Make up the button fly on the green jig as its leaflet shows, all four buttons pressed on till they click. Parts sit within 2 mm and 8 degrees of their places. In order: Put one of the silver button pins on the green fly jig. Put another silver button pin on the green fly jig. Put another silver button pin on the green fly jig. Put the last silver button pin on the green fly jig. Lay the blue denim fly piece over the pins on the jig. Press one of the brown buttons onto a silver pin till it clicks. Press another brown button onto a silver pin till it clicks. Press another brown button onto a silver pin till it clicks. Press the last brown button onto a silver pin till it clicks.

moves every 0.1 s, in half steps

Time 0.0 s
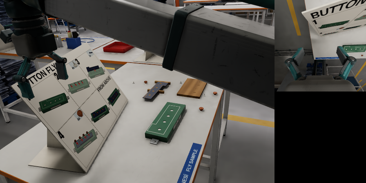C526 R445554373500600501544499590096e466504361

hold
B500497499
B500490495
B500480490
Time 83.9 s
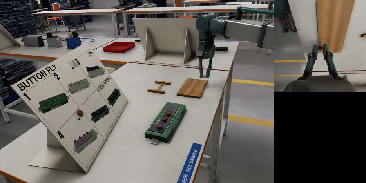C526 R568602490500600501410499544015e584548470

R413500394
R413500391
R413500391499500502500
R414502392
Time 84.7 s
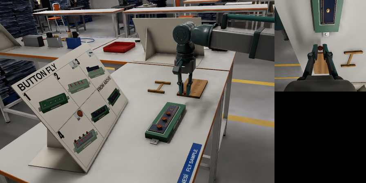C526 R539603453499600501410499544015e560548438

R425504405
R435504418
R453502437
R468502457
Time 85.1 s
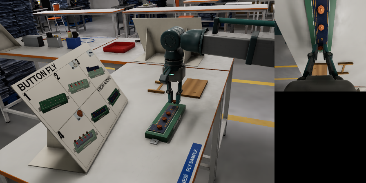C526 R528603438499600501410499544015e549549426

R481500472
R488500483
hold
hold
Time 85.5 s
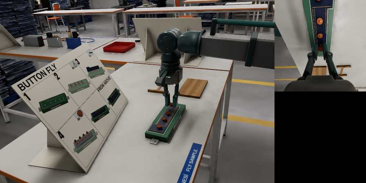C526 R525603434499600501410499544015e547549423

hold
hold
hold
R502510507
R503520512
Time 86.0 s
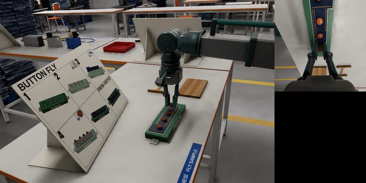C526 R525604435499600500410499544015e547549423

R503524512
R502522507
R502516501
R500512500
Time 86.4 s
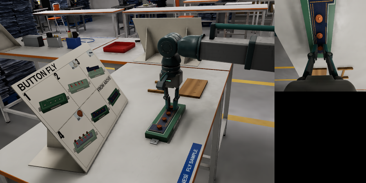C526 R526608436499600500410499544015e548552424

R500510500
hold
hold
hold
R500500500
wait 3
R500500500500500500514
R500500500500500500511
hold
hold
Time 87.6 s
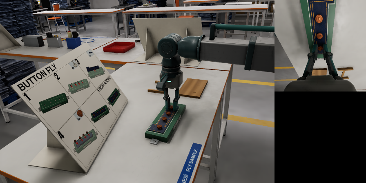C526 R526608436499600500410499544015e548553424

hold
hold
hold
hold
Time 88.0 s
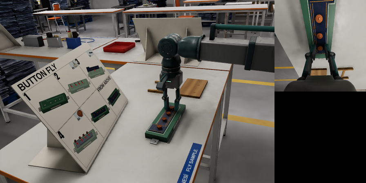C526 R526608436499600500410499544026e548553424

R500498500
R500492500
R503476502
R509454505
R517432508500500500540
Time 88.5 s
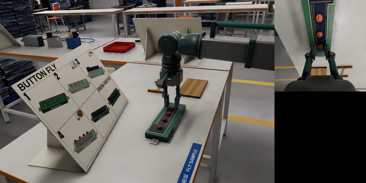C526 R526605436499600500410499544027e548550424

R527410511500500500540
R536398513500500500540
R542396515500500500540
R539408512500500500540
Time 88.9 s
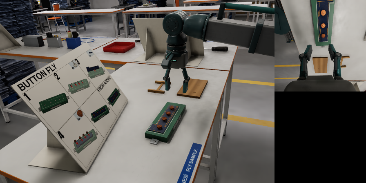C526 R531588438499600501410498544059e553536426

R529432508500500500537
R519456505
hold
hold
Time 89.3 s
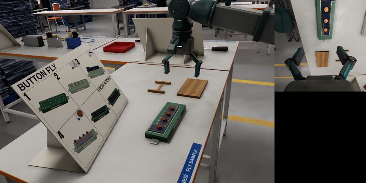C526 R536579440498600501410498544096e557528427

hold
hold
R500500500
hold
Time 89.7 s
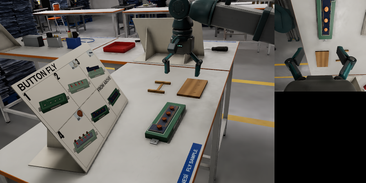C526 R536579440499600501410498544096e557528427

hold
hold
hold
hold
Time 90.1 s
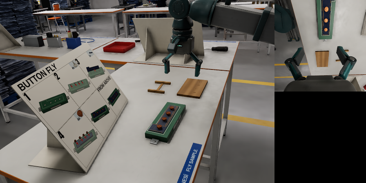C526 R536579440499600501410498544096e557528427

done
